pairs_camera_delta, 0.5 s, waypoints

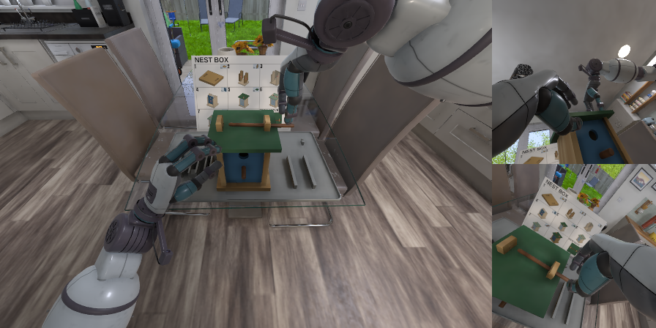R 105 -132 447, -1 69 72, -1 -72 69, 24, tips 21 36 153, 30 80 155, 6 80 155. L -75 -13 406, 76 -46 45, 0 70 72, 33, tips 21 -31 153, 30 -85 155, 6 -85 155. Base. Head 0 46. Camera 470, 0 -70 -72

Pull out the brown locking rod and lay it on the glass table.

R: position x=+2 y=+19 z=+22 rotation rx=-0.3 ry=+0.7 rz=+0.0 grip=+1 index index_x=+0 index_y=+1 index_z=+0 middle middle_x=+0 middle_y=+0 middle_z=+0 | L: position x=-1 y=-1 z=+1 rotation rx=+0.0 ry=+0.0 rz=-0.1 grip=+1 thumb thumb_x=+0 thumb_y=+0 thumb_z=+0 index index_x=+0 index_y=+0 index_z=+0 middle middle_x=+0 middle_y=-1 middle_z=+0 | base forward=+0 left=+0 turn_left=+0.0 | head pan=+0.4 tilt=-0.3
